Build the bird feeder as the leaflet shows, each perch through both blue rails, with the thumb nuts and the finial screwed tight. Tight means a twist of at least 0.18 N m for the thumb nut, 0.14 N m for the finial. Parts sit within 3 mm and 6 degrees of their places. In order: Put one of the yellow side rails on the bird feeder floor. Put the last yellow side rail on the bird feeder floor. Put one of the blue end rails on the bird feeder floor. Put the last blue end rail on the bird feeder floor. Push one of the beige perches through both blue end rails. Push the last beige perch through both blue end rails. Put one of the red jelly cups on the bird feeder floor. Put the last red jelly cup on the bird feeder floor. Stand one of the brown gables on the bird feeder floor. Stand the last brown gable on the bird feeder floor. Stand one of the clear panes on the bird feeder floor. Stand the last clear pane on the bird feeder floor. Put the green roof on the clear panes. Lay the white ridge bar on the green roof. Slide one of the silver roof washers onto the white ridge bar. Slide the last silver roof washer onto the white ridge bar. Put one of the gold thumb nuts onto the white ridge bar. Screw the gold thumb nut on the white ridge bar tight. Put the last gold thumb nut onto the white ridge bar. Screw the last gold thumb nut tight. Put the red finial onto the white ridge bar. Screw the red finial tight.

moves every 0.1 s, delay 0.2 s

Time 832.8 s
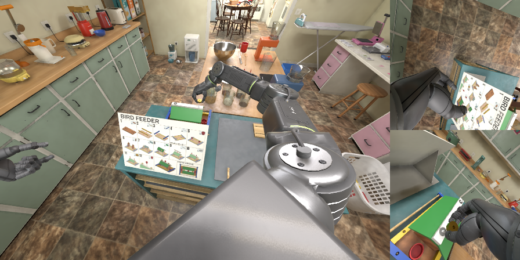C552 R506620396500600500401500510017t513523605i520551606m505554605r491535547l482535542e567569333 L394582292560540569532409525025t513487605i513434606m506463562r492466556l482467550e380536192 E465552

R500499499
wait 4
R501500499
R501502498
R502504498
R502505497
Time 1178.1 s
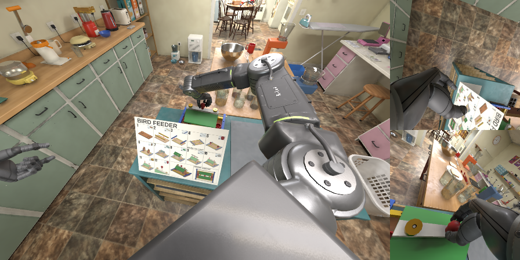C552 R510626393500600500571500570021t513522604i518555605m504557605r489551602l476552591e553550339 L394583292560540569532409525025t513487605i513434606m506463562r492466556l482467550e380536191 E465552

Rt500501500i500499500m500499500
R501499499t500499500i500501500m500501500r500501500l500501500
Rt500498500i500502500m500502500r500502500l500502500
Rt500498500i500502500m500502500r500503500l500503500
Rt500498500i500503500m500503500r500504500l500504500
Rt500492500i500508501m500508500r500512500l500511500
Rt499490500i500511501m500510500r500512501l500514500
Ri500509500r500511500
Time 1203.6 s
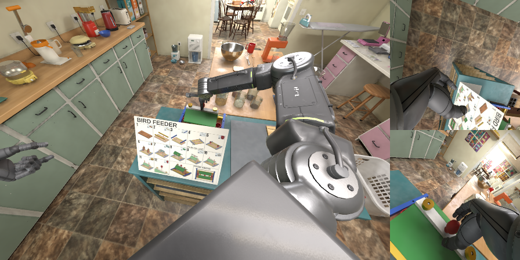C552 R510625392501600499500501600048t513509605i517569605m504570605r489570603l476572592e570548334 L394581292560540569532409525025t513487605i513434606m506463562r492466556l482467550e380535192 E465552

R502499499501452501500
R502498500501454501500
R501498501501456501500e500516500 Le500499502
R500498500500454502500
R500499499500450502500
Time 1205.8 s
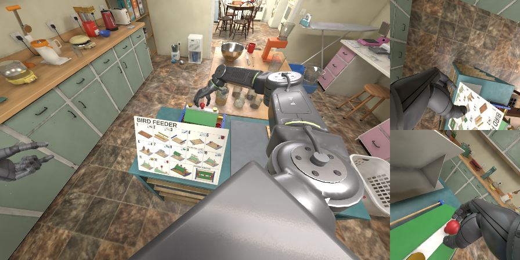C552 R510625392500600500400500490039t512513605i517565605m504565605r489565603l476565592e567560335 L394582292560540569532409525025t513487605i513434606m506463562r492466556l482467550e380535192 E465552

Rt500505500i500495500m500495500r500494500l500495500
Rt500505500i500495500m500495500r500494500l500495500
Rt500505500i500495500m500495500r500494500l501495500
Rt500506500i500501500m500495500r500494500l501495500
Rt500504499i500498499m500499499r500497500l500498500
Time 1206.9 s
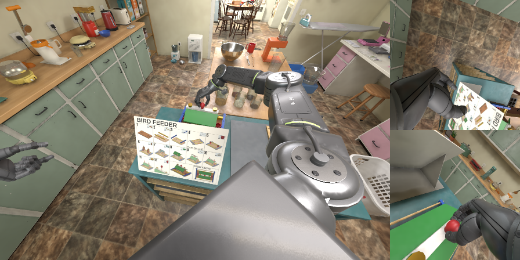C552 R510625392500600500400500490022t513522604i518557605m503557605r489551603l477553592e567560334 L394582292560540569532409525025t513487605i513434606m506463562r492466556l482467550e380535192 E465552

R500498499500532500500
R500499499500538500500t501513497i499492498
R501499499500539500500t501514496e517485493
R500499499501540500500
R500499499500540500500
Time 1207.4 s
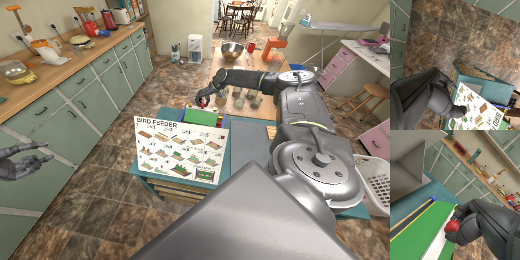C552 R510625392501600500403501526022t513522604i518556605m503556605r489550603l477552592e575557332 L394582292560540569532409525025t513487605i513434606m506463562r492466556l482467550e380535192 E465552

R499499498500540501500
R500499498500540501500
R500499499501540501500
R500499499501540500500
R500499499501541500500
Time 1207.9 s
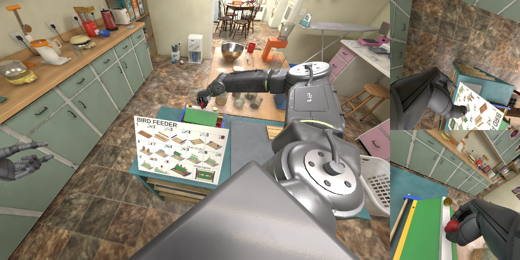C552 R510625392500600499435501576021t512523604i518557605m503557606r489550603l477552592e578551330 L394581292560540569532409525025t513487605i513434606m506463562r492466556l482467550e380535192 E465552

R501499499500541500500
R501499499500541500500e478500511
R501499499500541500500t503513497i499491498m501494498
R501499499500541499500
R501499499500540499500
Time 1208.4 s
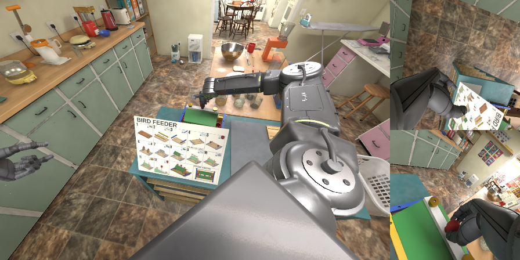C552 R510625392499600500491500600021t512523604i518557605m503557606r489550603l477552592e574552332 L394581292560540569532409525025t513487605i513434606m506463562r492466556l482467550e380535192 E465552

R501499498499540499500e465498512
R500499498499540499500e460490512
R500499499500535499500e461487510 Le499501502
R501499499500528499500e467489507 Le499504502
R501499499500518499500
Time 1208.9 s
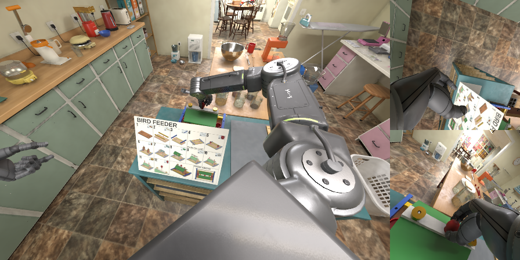C552 R510625392499600500550500587022t513522604i517557606m504556606r489550603l477552592e561552337 L394582292560540569532409525025t513487605i513434606m506463562r492466556l482467550e380535192 E465552

hold
hold
hold
R501499498
Rt501512497i500492498m500495498
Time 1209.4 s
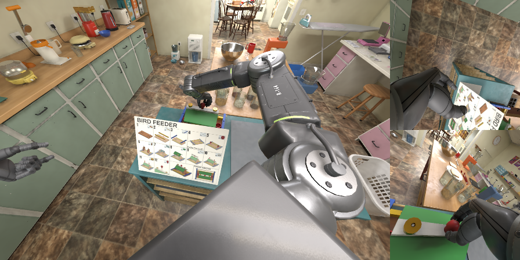C552 R510625392500600501571500571022t513522604i517557606m504556606r489550603l477552592e553549339 L394582292560540569532409525025t513487605i513434606m506463562r492466556l482467550e380536192 E465552

Rt500505499i500497499m500498499
Rt500499500i500501500m500501500
Rt500499500m500501500r500501500l500501500
Rt500498500i500502500m500502500r500503500l500503500
Rt500498500i500502500m500502500r500504500l500504500
Rt500495500i500504500m500504500r500506500l500506500
Rt500491500i500509500m500509500r500513500l500511500
Rt500490500i500510500m500510500r501512500l500513500
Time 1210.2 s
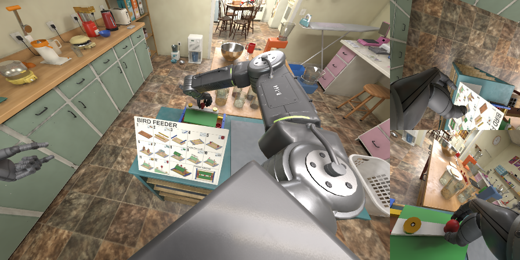C552 R510625392500600500571500571027t513520605i518560606m504559606r489553603l476555592e553549339 L394582292560540569532409525025t513487605i513434606m506463562r492466556l482467550e380536192 E465552

Ri500507500r501510500l501510500
Rr500508499
Rl500504500
hold
R501499499500492500500r500501500
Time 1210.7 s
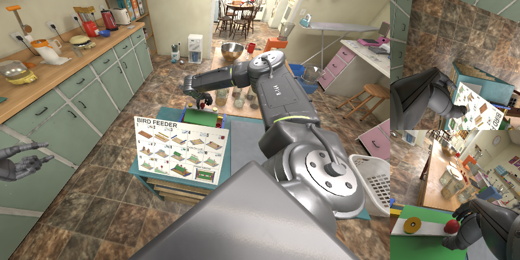C552 R510625392500600500571500571048t513509605i518570606m504569606r490568602l477569592e553549339 L394582292560540569532409525025t513487605i513434606m506463562r492466556l482467550e380536192 E465552

R500499499500482500500
R500499499500467500500e523495495
R500500498500455501500
R501500498500447501500
R501500497500444501500
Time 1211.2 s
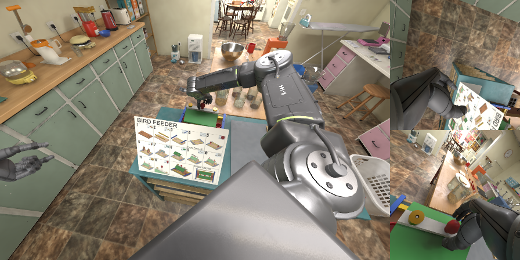C552 R510625392501600500550500587048t513509605i518570606m504570606r489570602l477572592e557548338 L394582292560540569532409525025t513487605i513434606m506463562r492466556l482467550e380536192 E465552

R501499498500443500500
R501499498500443500500e533508486
R501499499500446501500
R502499499500449501500
R502498500500453502500
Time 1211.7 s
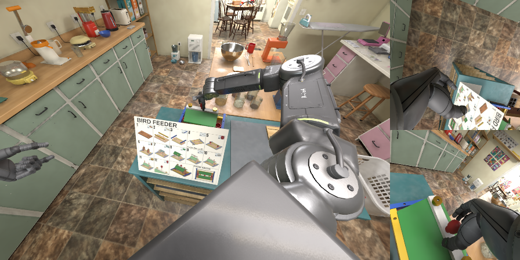C552 R510625392502600499468501595048t513509605i518570606m504570606r489570602l477572592e573548333 L394582292560540569532409525025t513487605i513434606m506463562r492466556l482467550e380536192 E465552

R502498501501455501500
R500497501501456502500e498520501 Le500499502
R500498500501453501500
R501499499500449502500
R500498499500451502500
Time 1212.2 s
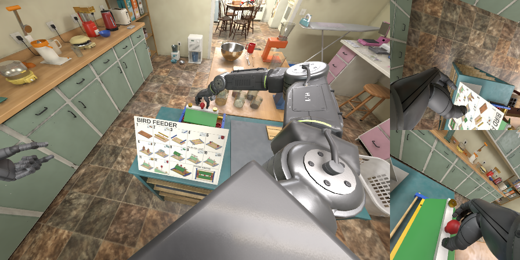C552 R510625392502600500413502550048t513509605i518570606m504570606r489570602l477572592e577552331 L394581292560540569532409525025t513487605i513434606m506463562r492466556l482467550e380536192 E465552

R500498498500459502500
R499499498500473501500
R500499498
hold
hold
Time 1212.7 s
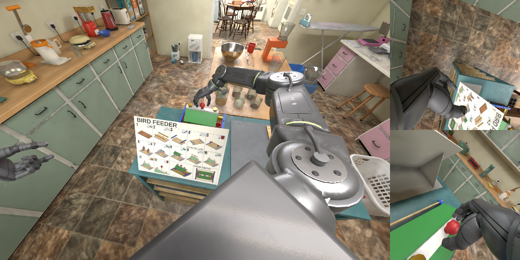C552 R510625392500600500400500492048t513509605i518570606m504570606r489570602l477572592e569560334 L394581292560540569532409525025t513487605i513434606m506463562r492466556l482467550e380536192 E465552

hold
Rt500504500i500497500m500496500r500496500l500496500
Rt500505500i500496500m500494500r500495500l500495500
Rt500505500r500495500
Rt500504500i500495500m500494500r500495500l500496500
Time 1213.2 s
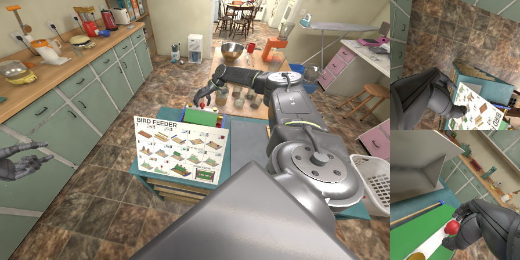C552 R510625392500600500401500490045t513510605i518568606m504568606r489569602l477570592e567560335 L394581292560540569532409525025t513487605i513434606m506463562r492466556l482467550e380536192 E465552

Rt500504500i500494500m500494500r500495500l500495500
Rt500504500i500494500m500494500r500495500
Rt500504500i500493500m500494500r500495500l500495500
Rt500505500i500493500m500494500r500495500l500495500
Rt500505500i500493500m500494500r500495500l500495500
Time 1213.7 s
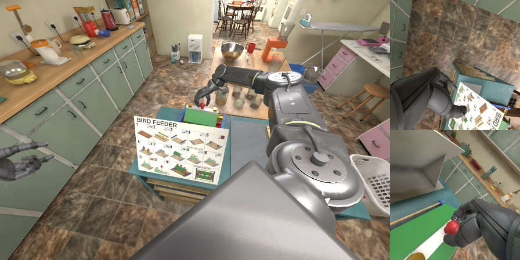C552 R510625392500600500400500490030t513517605i518560606m504559606r489561602l477563592e567560335 L394581292560540569532409525025t513487605i513434606m506463562r492466556l482467550e380536192 E465552

Rt499505499i500493499m500499499r500495500l500495500
Rt500503499i500497499m500498499r500493500l500493500
Rt500508498i500495498m500497498r500493500l500493500
Rt501513497i500493498m500495498
Rt501514497i499491498m500494498
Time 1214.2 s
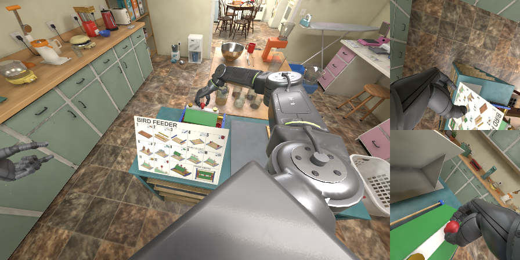C552 R510625392500600500400500490023t513520604i518555606m504556606r489552602l476554592e568560335 L394581292560540569532409525025t513487605i513434606m506463562r492466556l482467550e380536192 E465552

R501499499500502500500
R500499499500508500500i499491497
R500499499500516500500
R501500499500526500500
R501500499500534500500
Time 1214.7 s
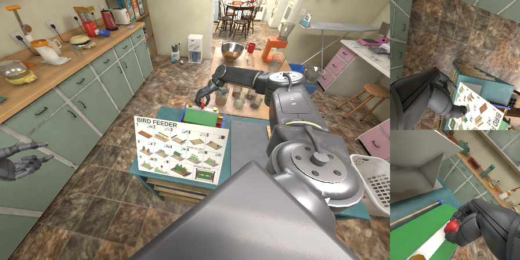C552 R510625392500600500400500496022t513521604i518555606m504555606r489549602l476550592e568560334 L394581292560540569532409525025t513487605i513434606m506463562r492466556l482467550e380536192 E465552

R501500499501539500500e520486492
R501499499501540500500
R502499499500540501500
R501499498500540501500
R501499498500540501500
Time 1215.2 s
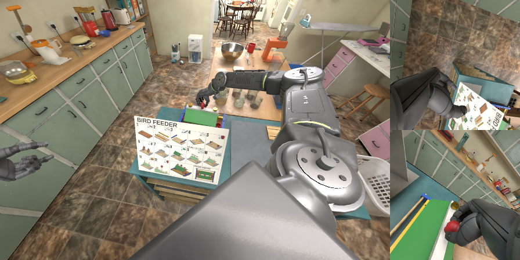C552 R510625392501600500412501547022t513521604i518555605m504556606r489549602l476550592e577555331 L394582292560540569532409525025t513487605i513434606m506463562r492466556l482467550e380536192 E465552

R501500498501540500500
R501500499501540500500
R500500500501540500500
R500500500501541500500e483501509
R501500499501541500500
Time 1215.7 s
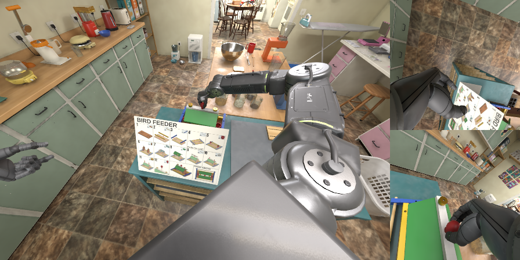C552 R510625392500600499454500589021t512522604i518555605m504556606r489549602l476550592e578552330 L394581292560540569532409525025t513487605i513434606m506463562r492466556l482467550e380536192 E465552

R501500499501541499500
R501500499500540499500
R501499499500540499500
R501500498500540499500e467499512
R501500498500541499500e461492513
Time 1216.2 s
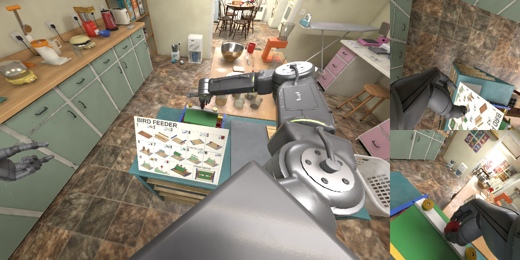C552 R510625392499600500514500599021t513521604i518555605m504556606r489549602l476550592e571553334 L394582292560540569532409525025t513487605i513434606m506463562r492466556l482467550e380536192 E465552

R501500499500539499500e459488512
R501500499500532499500e464489509
R501500499500524499500e471491506 Le500498502
R501500498500514499500
Rt503512497
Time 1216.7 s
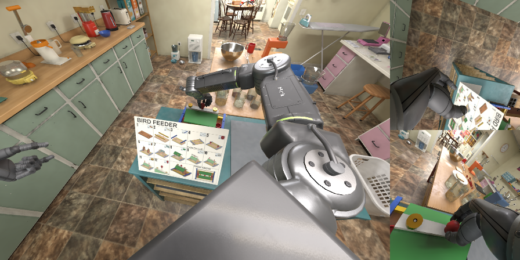C552 R510625393500600500565500576021t513521604i518555605m504556606r489549602l476550592e557551338 L394582292560540569532409525025t513487605i513434606m506463562r492466556l482467550e380536192 E465552

hold
hold
Rt501508498i500494499m500496499
Rt500502500i500499500m500499500
R500500499t499499500i500501500m500501500r500501500l500501500
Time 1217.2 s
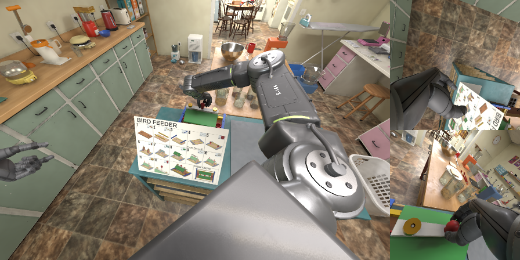C552 R510625392500600500571500570021t514521604i518555605m504555606r489549602l476550592e552549339 L394582292560540569532409525025t513487605i513434606m506463562r492466556l482467550e380535192 E465552

Rt499498500i500501500m500502500r500502500l500502500
Rt499498500i500502500m500502500r500503500l500503500
Rt500497500i500502500m500503500r500503500l500503500
Rt500494500i500507500m500507500r500509500l500508500
Rt500490500i500511500m500511500r500514500l499516500
Rr500517500
Rm500506499r500511500l501511500
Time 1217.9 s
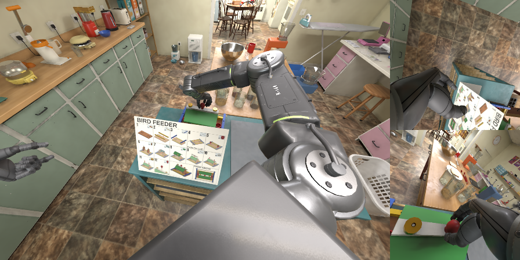C552 R510625392500600500571500570030t513517605i518560606m503560606r489553602l476555592e552549339 L394582292560540569532409525025t513487605i513434606m506463562r492466556l482467550e380535192 E465552

R501499499m500502499r500506500l501505500
Rl501503500
R501499499500497500500
R501499499500488500500
R501499499500476500500
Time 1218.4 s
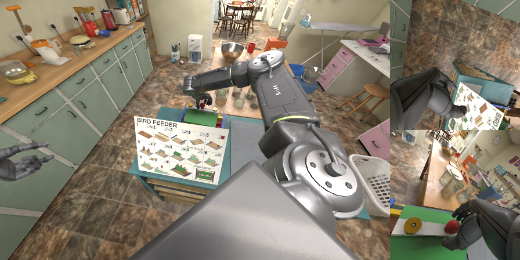C552 R510625392500600500571500570048t513509605i518569606m503570605r489569602l476571592e552549339 L394582292560540569532409525025t513487605i513434606m506463562r492466556l482467550e380535192 E465552

R501499498500462501500
R501499498500452501500
R501499498500445501500
R501499498500443500500
R501499498500442500500
